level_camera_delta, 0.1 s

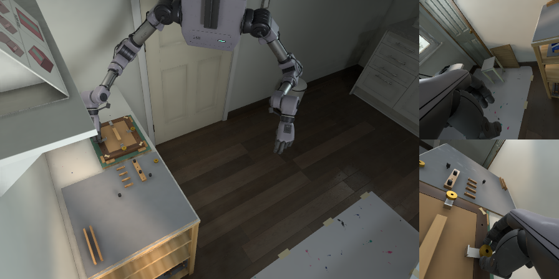R -512 1079 959, 1 100 -2, 15 -2 -99, 17, tips 14 31 124, 22 65 125, 5 62 125, -11 40 59, -27 38 54. L 403 940 839, -1 100 0, 14 1 99, 34, tips 15 -23 124, 23 -71 125, 5 -71 125, -11 -40 66, -27 -38 60. Base. Camera 1142, 6 73 68, 100 -8 0

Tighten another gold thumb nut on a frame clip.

R502500500499540500485t502510497i500496499m500494497r500501498l500501499 L500500500500500500501t500500500i500500500m500500499r500500500l500500499 B500500500
